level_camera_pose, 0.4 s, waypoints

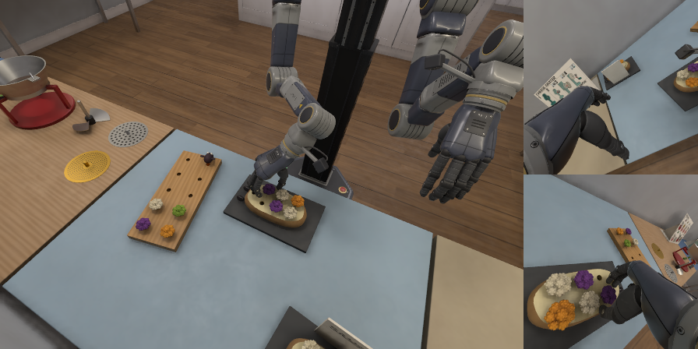R 34 597 430, 0 100 0, -95 0 -30, 45, tips 15 17 124, 24 77 126, 6 77 125, -10 41 61, -21 39 55. L 352 394 333, 0 100 0, 45 0 89, 96, tips 15 12 123, 21 -106 124, 4 -106 125, -13 -107 122, -28 -104 102. Base. Camera 663, 2 78 63, 100 -2 0
R508649357500600500405500470045t500500500i500500500m500500500r500500500l500500500 L588599333500600500545500589096t500500500i500500500m500500500r500500500l500500500 B500500500

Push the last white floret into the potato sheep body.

R508646358500600500405500470046r500499504l500500504
